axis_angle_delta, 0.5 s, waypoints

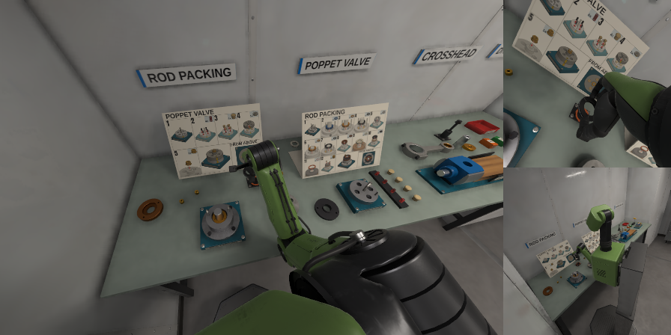R 497 -205 136, 0 0 -100, 97 -22 0, 27, tips 17 19 107, 16 77 108, 6 45 63, -10 43 56. Base. Head -26 49. Camera 121 -34 641, 59 -29 -75, -44 -90 0

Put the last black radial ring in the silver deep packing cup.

position: -0.1 0.0 0.1; rotation: -0.57 -0.05 0.82 0.3; gripper: 1.2; thumb: 0.1 1.8 -0.6; index: 0.3 -2.0 -0.7; middle: 0.0 0.0 0.0; ring: 0.0 0.0 0.0
base: -9.6 -1.2 14.8
